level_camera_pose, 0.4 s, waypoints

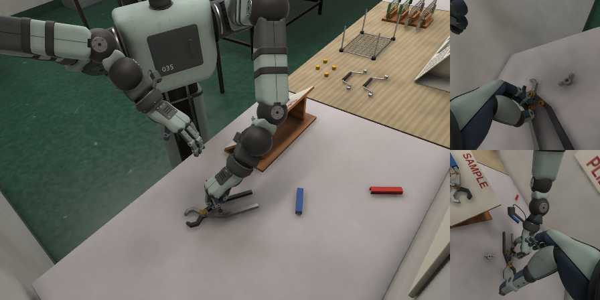R -155 494 551, 0 100 0, 89 0 -45, 81, tips 13 -10 103, 18 89 104, 3 89 105, -11 90 102. L -83 639 476, -7 100 -2, 90 7 43, 5, tips 12 -30 104, 20 -47 105, 5 -47 105, -8 -36 48. Base. Camera 675, -7 69 72, 99 11 0
R461624388500600500589500455081t500500500i500500500m500500500r500500500 L479660369493600498590507543005t500500500i500500500m500500500r500500500 B500500500

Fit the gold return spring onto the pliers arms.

L479660368495600494584508554000t502494499i499504499m500503499
